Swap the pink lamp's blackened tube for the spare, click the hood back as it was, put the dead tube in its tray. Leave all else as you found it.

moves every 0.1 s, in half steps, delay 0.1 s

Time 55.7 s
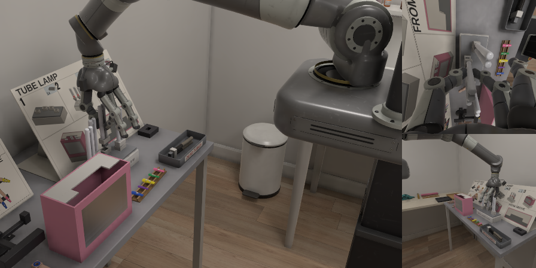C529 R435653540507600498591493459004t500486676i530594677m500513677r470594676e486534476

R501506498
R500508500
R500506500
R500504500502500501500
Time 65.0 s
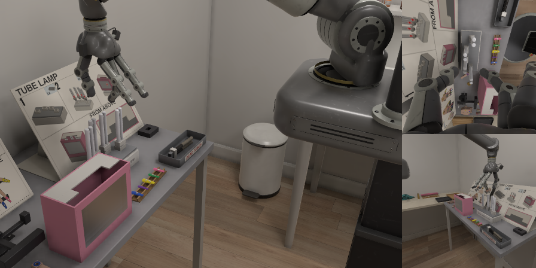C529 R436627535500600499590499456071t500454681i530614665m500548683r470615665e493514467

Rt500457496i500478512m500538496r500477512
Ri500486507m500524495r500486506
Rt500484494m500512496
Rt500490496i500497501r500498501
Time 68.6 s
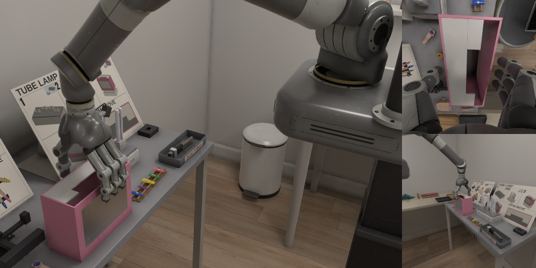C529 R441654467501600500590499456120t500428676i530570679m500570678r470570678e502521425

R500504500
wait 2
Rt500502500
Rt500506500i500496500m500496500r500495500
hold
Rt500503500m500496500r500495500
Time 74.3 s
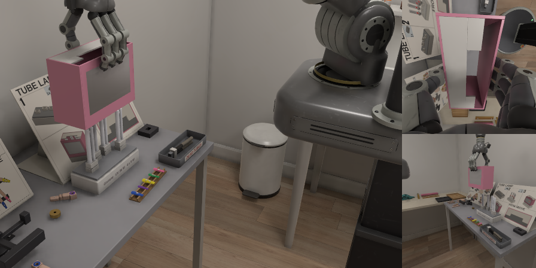C529 R438592516501600499589498455090t500441676i530554678m500554678r470554678e508494454

R499498564
R499506560
R497520547
R497534533
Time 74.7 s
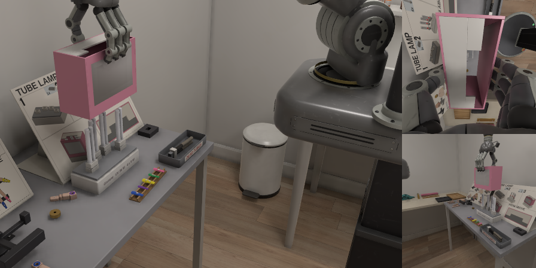C529 R438594529500600498589499455090t500441676i530554678m500554678r470554678e504497463

R500550516
R502560504
R503566499
R502568501
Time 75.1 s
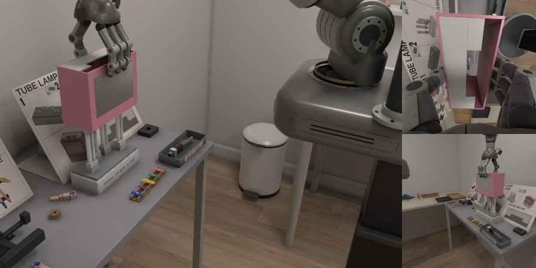C529 R438608531500600499589499455090t500441676i530554678m500554678r470554678e500503464

R502568501
R499568502
R497566501
R498564499
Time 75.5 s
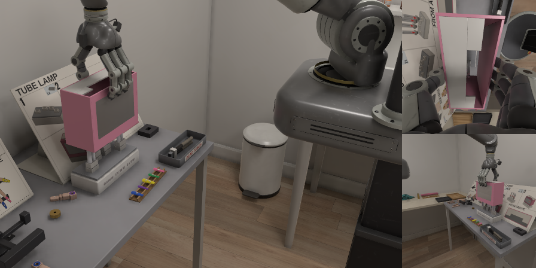C529 R437624532500600499589499455090t500441676i530554678m500554678r470554678e495511465

R500558500
R501550498
R502538501
R502528501
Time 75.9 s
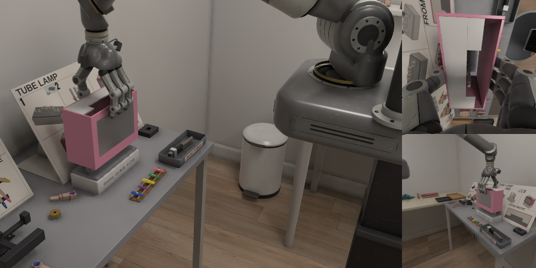C529 R437635532500600499589499455090t500441676i530554678m500554678r470554678e492517466

R501516498
R501504498
hold
hold
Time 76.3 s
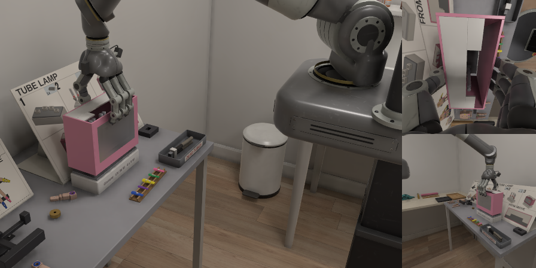C529 R437638532500600499589500455090t500441676i530554678m500554678r470554678e491518466

hold
R500498500501500498500
R500502500
R497506501
R499506502498498499500
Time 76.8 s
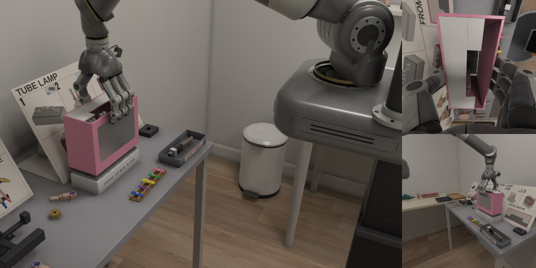C529 R437638532501600499589499455090t500441676i530554678m500554678r470554678e491519466

R502504501
R500502500500500500500
R500504500
R500504500
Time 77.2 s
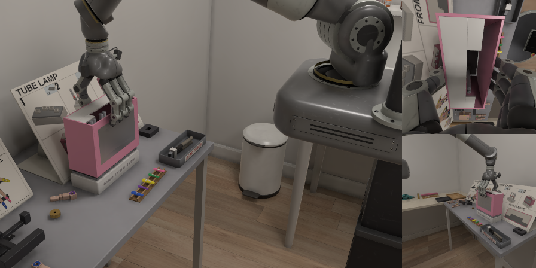C529 R437640532501600499590498456090t500441676i530554678m500554678r470554678e490520467

R500504500
R503504499
R503504499
R500504500
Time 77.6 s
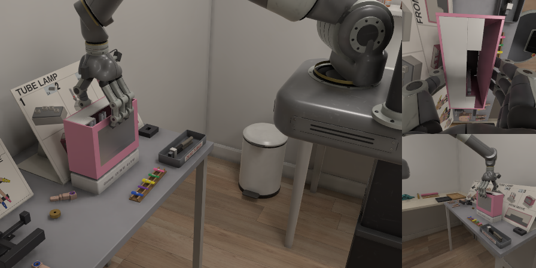C529 R437641532501600499590498456090t500441676i530554678m500554678r470554678e490521467

R499502502
R502502501
R502502501
R500502500
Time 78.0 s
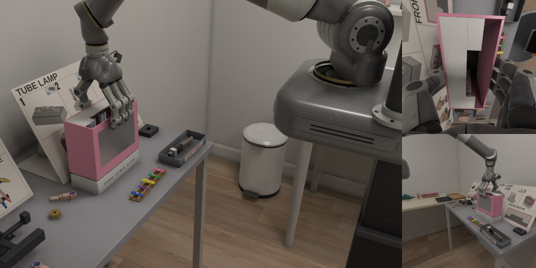C529 R437642532501600499590498456090t500441676i530554678m500554678r470554678e490521467

R500502500
R501502498
R501502498
R501504498
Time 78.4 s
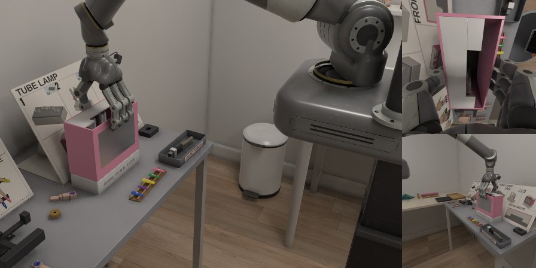C529 R437643532501600499590499456090t500441676i530554678m500554678r470554678e490522467

R500506500
R500506500
R500498500
hold
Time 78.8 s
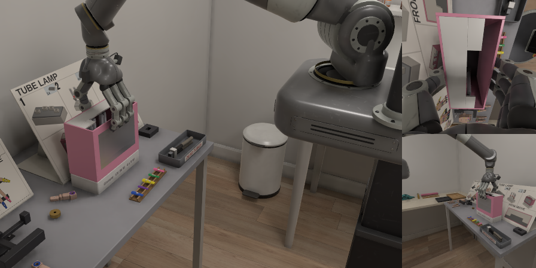C529 R437643532501600499590499456090t500441676i530554678m500554678r470555678e490522467

hold
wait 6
R502498501
hold
R501496503
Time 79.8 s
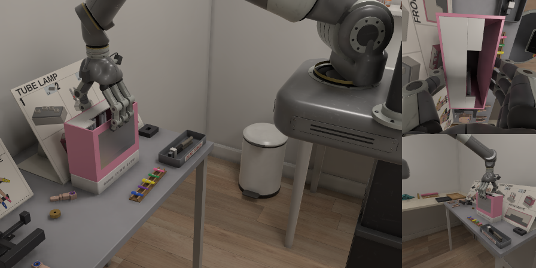C529 R437643532501600499590499456090t500441676i530554678m500554678r470555678e490522467

hold
hold
hold
R501494503
hold
R500498500500500500500
R502498501
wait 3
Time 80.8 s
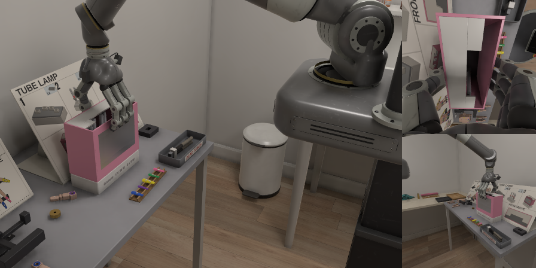C529 R437643532501600499590499456091t500441676i530554678m500555678r470555678e490522467

hold
R501500503t500519499i500490500m500489500r500490500
Rt500506500i500497500m500496500r500496500
Rt500499500i500501500m500501500r500501500
Rt500498500i500502500m500502500r500502500
Rt500497500i500503500m500503500r500503500
Rt500496500i500504500m500504500r500504500
Rt500488500i500512500m500512500r500512500
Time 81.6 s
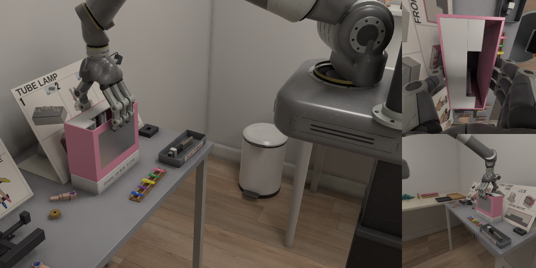C529 R437643532501600499590499456098t500437676i530558678m500558678r470558678e490522467

Rt500494500i500503500m500502500r500502500
R499492497t500494500i500508500m500507500r500507500
R498482499t500489500i500513500m500513500r500513500
R500470500t500480500i500516500m500517500r500516500
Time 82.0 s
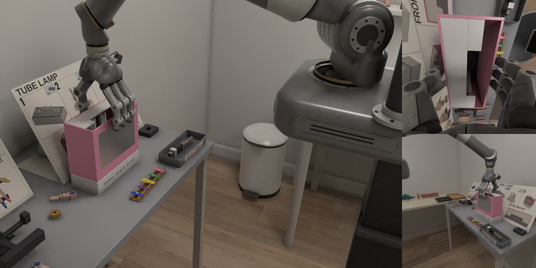C529 R437642532501600499590499456118t500428676i530569679m500569679r470569679e490521467

R500460500t500482501i500521499m500522499r500521499
R498446499t500490500
R498436499t500497501
R499432497t500496499r500502500
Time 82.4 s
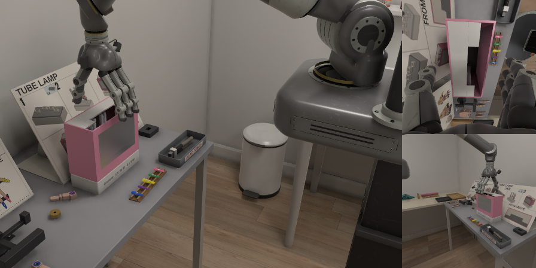C529 R437630532500600499590499456152t500411677i530590678m500591678r470590677e493514466

R503436495499500497500t500496499
R506444485
R507454476
R513464463
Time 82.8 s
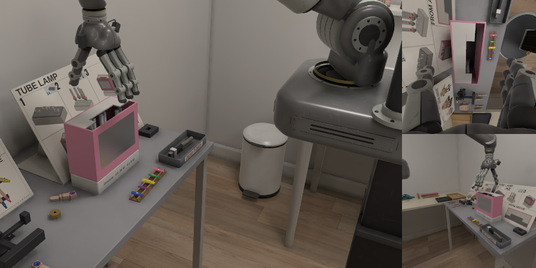C529 R438617529501600499590499456152t500407676i530590678m500591678r470591678e498507462

R518472450
R523478442
R525482438
R524484435
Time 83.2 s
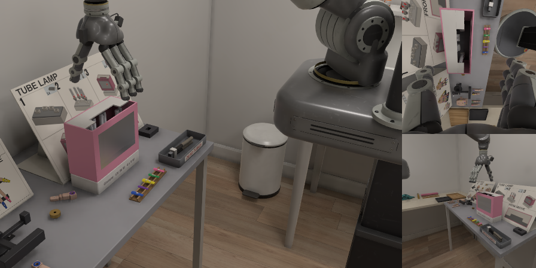C529 R443612516501600499590499456152t500407676i530590678m500591678r470590678e504499453

R525484434
R525482434
R524482435
R522482439
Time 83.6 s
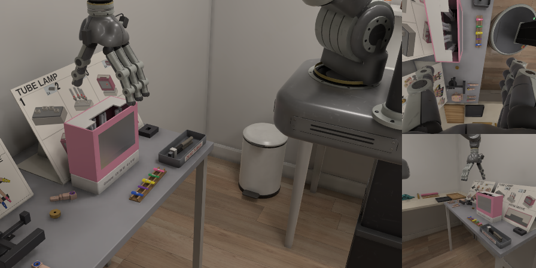C529 R449608501501600499590499456152t500407676i530590678m500591678r470591678e513493443

R522482439
R521484445
R519486453
R513490466
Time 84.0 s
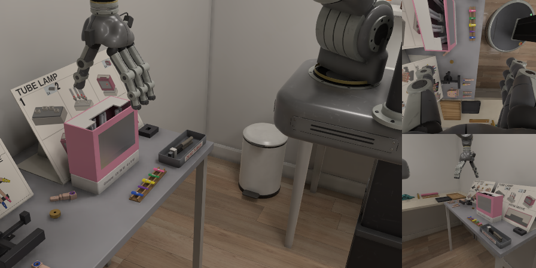C529 R453605489501600499590499456152t500407676i530590678m500591678r470591678e521488437

R507492476
R504498486
R501500494
hold
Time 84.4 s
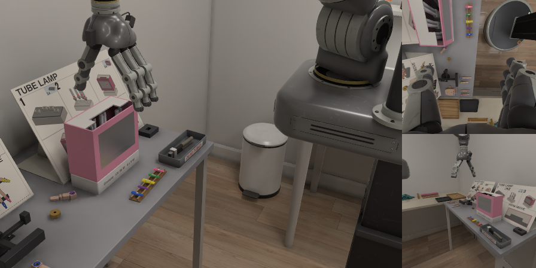C529 R454604485501600499590498456152t500407676i530590678m500591678r470591678e523487435

hold
hold
hold
hold
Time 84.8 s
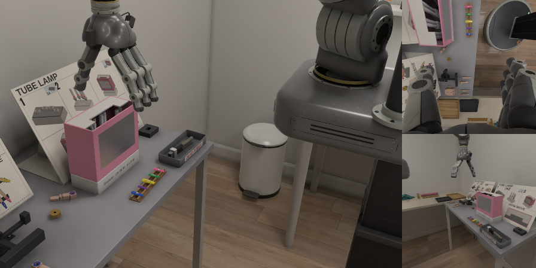C529 R454604485502600499590498456152t500407676i530590678m500591678r470591678e523487435

hold
hold
hold
hold
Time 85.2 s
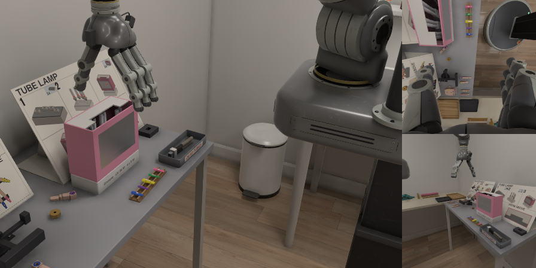C529 R454604485502600499590498456152t500407676i530590678m500591678r470591678e523487435

done
